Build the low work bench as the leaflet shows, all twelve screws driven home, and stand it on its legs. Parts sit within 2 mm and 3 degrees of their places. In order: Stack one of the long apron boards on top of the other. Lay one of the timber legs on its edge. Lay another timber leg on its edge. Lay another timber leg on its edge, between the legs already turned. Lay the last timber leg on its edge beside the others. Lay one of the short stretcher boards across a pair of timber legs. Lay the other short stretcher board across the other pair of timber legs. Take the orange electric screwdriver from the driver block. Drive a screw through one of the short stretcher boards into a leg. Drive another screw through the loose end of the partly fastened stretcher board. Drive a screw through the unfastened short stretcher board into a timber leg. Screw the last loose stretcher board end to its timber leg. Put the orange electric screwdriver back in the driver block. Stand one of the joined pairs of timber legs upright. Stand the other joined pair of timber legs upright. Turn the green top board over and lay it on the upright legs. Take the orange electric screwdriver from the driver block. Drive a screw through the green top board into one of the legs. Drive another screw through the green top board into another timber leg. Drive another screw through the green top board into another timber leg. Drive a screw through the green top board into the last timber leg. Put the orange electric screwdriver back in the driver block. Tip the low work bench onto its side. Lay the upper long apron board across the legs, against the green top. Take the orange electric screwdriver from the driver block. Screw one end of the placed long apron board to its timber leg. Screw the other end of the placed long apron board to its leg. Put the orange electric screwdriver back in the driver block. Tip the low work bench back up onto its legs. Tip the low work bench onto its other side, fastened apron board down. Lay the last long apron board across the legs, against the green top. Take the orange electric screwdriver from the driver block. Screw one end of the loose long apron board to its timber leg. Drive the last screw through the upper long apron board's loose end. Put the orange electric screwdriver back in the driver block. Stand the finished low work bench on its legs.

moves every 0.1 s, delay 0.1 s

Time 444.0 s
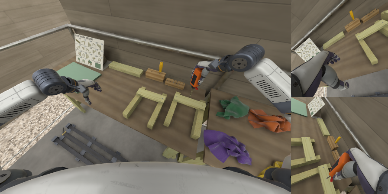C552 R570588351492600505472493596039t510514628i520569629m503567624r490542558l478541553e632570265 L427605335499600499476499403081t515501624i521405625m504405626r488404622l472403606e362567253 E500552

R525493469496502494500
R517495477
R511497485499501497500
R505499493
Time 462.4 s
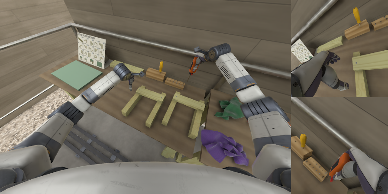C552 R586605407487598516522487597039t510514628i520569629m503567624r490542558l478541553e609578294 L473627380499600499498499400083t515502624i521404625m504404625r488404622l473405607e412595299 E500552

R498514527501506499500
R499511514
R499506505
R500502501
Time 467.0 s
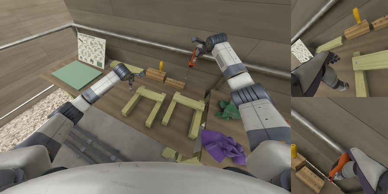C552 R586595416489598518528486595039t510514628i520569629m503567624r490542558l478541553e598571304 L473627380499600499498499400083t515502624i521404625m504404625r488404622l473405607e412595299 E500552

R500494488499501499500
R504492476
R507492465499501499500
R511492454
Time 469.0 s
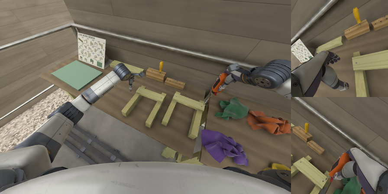C552 R599592345491598517529487595039t510514628i520569629m503567624r490542558l478541553e640550241 L473627379499600499498499400083t515502624i521404625m504404625r488404622l473405607e412595298 E500552

hold
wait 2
R500497502
R499496503
R499498503
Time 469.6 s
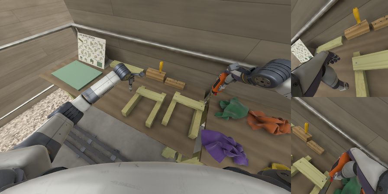C552 R600591346491598517529487595039t510514628i520569629m503567624r490542558l478541553e640551242 L473627380499600499498499400083t515502624i521404625m504404625r488404622l473405607e412595299 E500552

R499501501
hold
hold
hold
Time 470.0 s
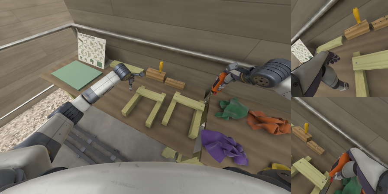C552 R599591347491598517530487595039t510514628i520569629m503567624r490542558l478541553e640552243 L473627380499600499498499400083t515502624i521404625m504404625r488404622l473405607e412595299 E500552

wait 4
R500504499
R501509499
R500512499
R500511500
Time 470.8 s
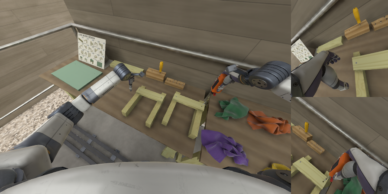C552 R600594346491598517529487595039t510514628i520569629m503567624r490542558l478541553e640552242 L473627380499600499498499400083t515502624i521404625m504404625r488404622l473405607e412595299 E500552

R500511499
R500510499
R500507499
R499505500
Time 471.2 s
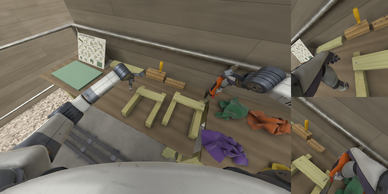C552 R600599346491598517529487595039t511514628i520569629m503567624r490542558l478541553e640552242 L473627380499600499498499400083t515502624i521404625m504404625r488404622l473405607e412595299 E500552

R499503500
hold
hold
hold
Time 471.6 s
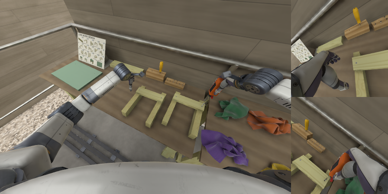C552 R599600346491598517529487595039t510514628i520569629m503567624r490542558l478541553e640553242 L473627380499600499498499400083t515502624i521404625m504404625r488404622l473405607e412595299 E500552

R500502499
R501505499
R501506499
R501503499501501500500
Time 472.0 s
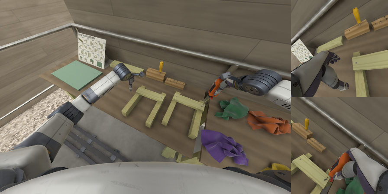C552 R600602346491598517529487595039t510514628i520569629m503567624r490542558l478541553e640553242 L473627380499600499498499400083t515502624i521404625m504404625r488404622l473405607e412595299 E500552

R500502499
R500502500
R499503501
R499503501
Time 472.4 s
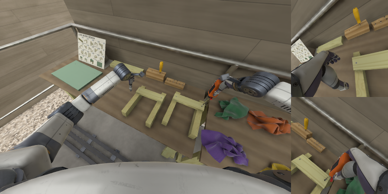C552 R600603346491598518530486594039t510514628i520569629m503567624r490542558l478541553e640553242 L473627380499600500498499400083t515502624i521404625m504404625r488404622l473405607e412595299 E500552

R499503501
R500503501
hold
hold
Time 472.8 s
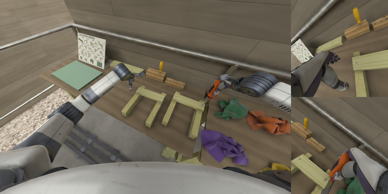C552 R600604347491598518530486594039t510514628i520569629m503567624r490542558l478541553e640554243 L473627380499600500498500400083t515502624i521404625m504404625r488404622l473405607e412595299 E500552

hold
R500503500
R500504500
R500506500
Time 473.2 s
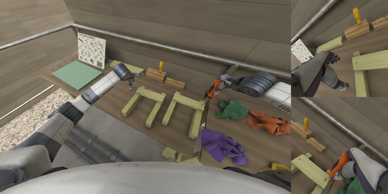C552 R600604347491598518530486594039t510514628i520569629m503567624r490542558l478541553e640554243 L473627380499600500498500400083t515502624i521404625m504404625r488404622l473405607e412595299 E500552

R501507500
R501508500499500500500
hold
R501509500
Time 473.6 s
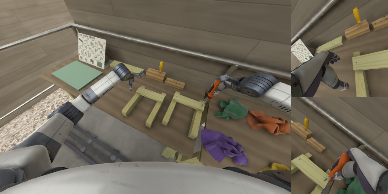C552 R600604347491598518530485594039t510514628i520569629m503567624r490542558l478541553e640554243 L473627380499600500498500400083t515502624i521404625m504404625r488404622l473405607e412595299 E500552

R501509500
hold
R500510500
hold
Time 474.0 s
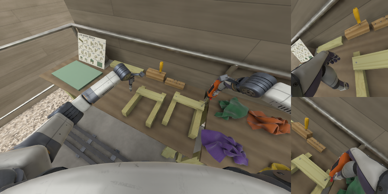C552 R600604347491598518530486594039t510514628i520569629m503567624r490542558l478541553e640554243 L473627380499600500498500400083t515502624i521404625m504404625r488404622l473405607e412595299 E500552

R501510499
hold
hold
hold
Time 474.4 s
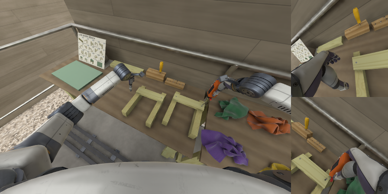C552 R600604347491598518529485594039t510514628i520569629m503567624r490542558l478541553e640554243 L473627380499600500498500400083t515502624i521404625m504404625r488404622l473405607e412595299 E500552

hold
R501510500
hold
R501510500
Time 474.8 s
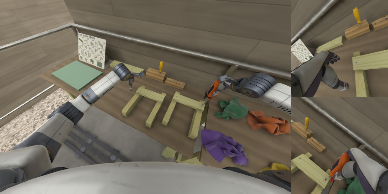C552 R600605347491598518529485594039t510514628i520569629m503567624r490542558l478541553e640554243 L473627380499600500498500400083t515502624i521404625m504404625r488404622l473405607e412595299 E500552

hold
R501511501
hold
R501512500
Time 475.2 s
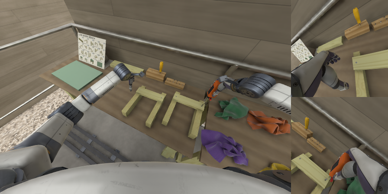C552 R600605347491598518529485595039t510514628i520569629m503567624r490542558l478541553e640554243 L473627380499600500498500400083t515502624i521404625m504404625r488404622l473405607e412595299 E500552

hold
hold
R502512501
hold
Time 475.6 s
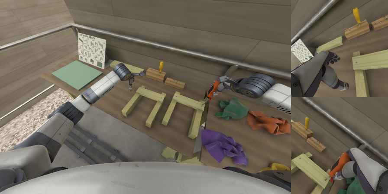C552 R600605347491598518529485595039t510514628i520569629m503567624r490542558l478541553e640555243 L473627380499600500498500400083t515502624i521404625m504404625r488404622l473405607e412595299 E500552

R501512500
R501513500
R501513500
hold
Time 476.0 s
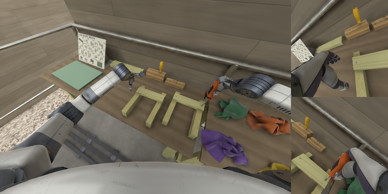C552 R600606347491598518529485595039t510514628i520569629m503567624r490542558l478541553e640555243 L473627380499600500498500400083t515502624i521404625m504404625r488404622l473405607e412595299 E500552

R501513500
R501514501
hold
hold
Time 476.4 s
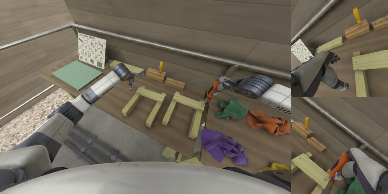C552 R600606347491598518529485595039t510514628i520569629m503567624r490542558l478541553e640555244 L473627380499600500498500400083t515502624i521404625m504404625r488404622l473405607e413595299 E500552

R502514500
R502514500
hold
hold
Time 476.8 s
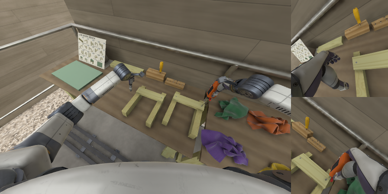C552 R600606347491598518529485595039t510514628i520569629m503567624r490542558l478541553e640555244 L473627380499600500498500400083t515502624i521404625m504404625r488404622l473405607e412595299 E500552

R502514501
hold
R502515501
R503515501
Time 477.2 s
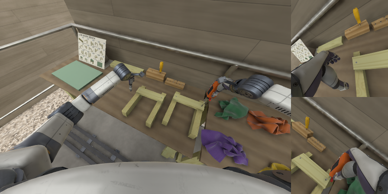C552 R600606347491598518529485595039t510514628i520569629m503567624r490542558l478541553e640555244 L473627380499600500498500400083t515502624i521404625m504404625r488404622l473405607e413595299 E500552

R503515500
R502515500
hold
R502515500
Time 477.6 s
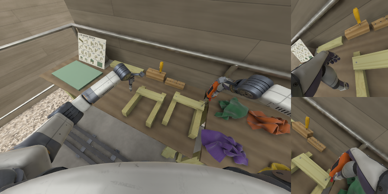C552 R600607347491598518529485595039t510514628i520569629m503567624r490542558l478541553e640555244 L473627380499600500498500400083t515502624i521404625m504404625r488404622l473405607e413595299 E500552

R502515499
hold
R502516500
hold
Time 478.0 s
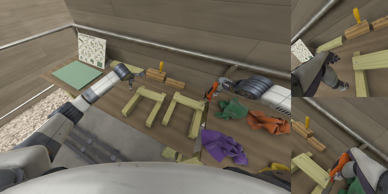C552 R600607347491598518529485595039t510514628i520569629m503567624r490542558l478541553e640555243 L473627380499600500498500400083t515502624i521404625m504404625r488404622l473405607e413595299 E500552

hold
R502516501
hold
R502516501
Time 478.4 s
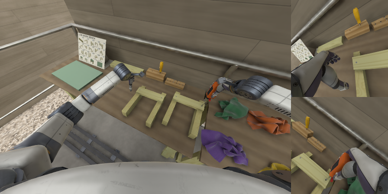C551 R600607347491598518528485595039t510514628i521569629m503567624r490542558l478541553e640555244 L473627380499600500498500400083t515502624i521404625m504404625r488404622l473405607e413595300 E500552

R503517500
R502516500
hold
R501516500
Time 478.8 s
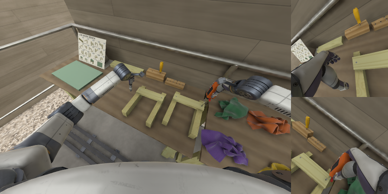C551 R600608347491598518528485595039t510514628i521569629m503567624r490542558l478541553e640555244 L473627380499600500498500400083t515502624i521404625m504404625r488404622l473405607e413595300 E500552

R502517500
hold
hold
hold
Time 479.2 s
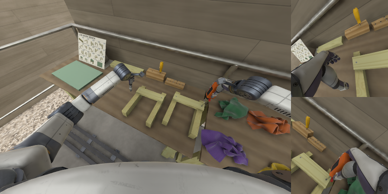C551 R600608347491598518528485595039t510514628i521569629m503567624r490542558l478541553e640555244 L473627380499600500498500400083t515502624i521404625m504404625r488404622l473405607e413595300 E500552

hold
R503516501
hold
R502517500
